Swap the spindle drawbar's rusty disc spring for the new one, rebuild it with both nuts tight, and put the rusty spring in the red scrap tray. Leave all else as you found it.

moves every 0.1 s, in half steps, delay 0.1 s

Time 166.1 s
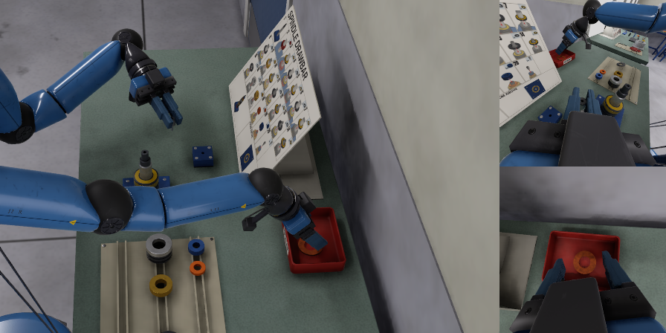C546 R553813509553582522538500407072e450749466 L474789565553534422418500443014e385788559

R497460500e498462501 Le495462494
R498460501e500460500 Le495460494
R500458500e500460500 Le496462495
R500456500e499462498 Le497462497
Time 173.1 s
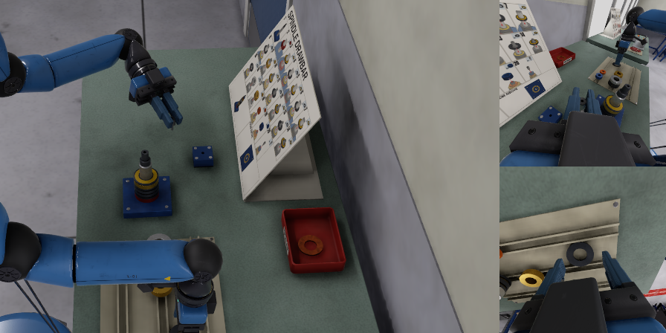C546 R485821448487599498513500401072e415749440 L474789565553534423418500443014e384753559

R500518503
R498514501500500500500
R498508501
R500502500
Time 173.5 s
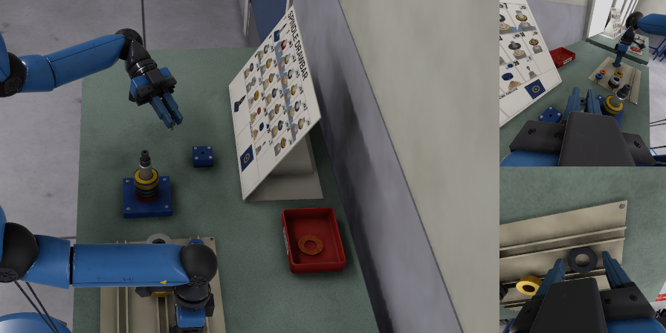C546 R485825448490599499513500401072e414749440 L474789565553534423418500443014e384753559

hold
hold
R500500500
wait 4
R498500501500500503500
R498502501500500503460
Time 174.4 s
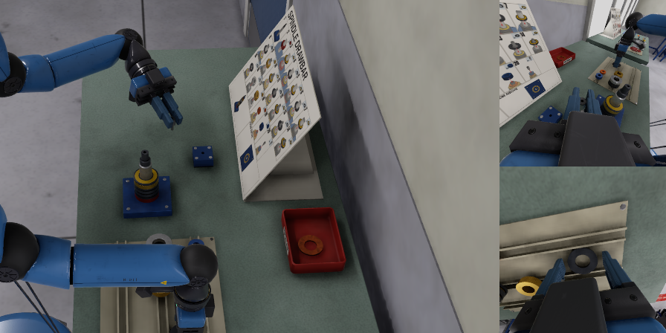C546 R485825448490599499513500401072e414749440 L474789565553534423418500443014e384753559

R500502500500500503460
R500500500500500500460
hold
hold
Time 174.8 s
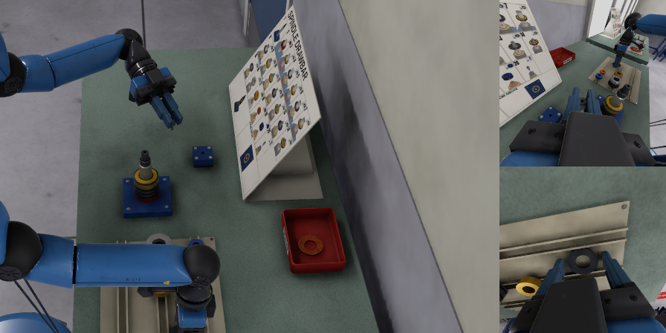C546 R485825449488599499513500401071e415749440 L474789565553534423418500443014e384753559

R500500500500500500460
R500500500500500500490
R500500500500500500490
R500500500500500500490
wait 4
R499496498
R499492498
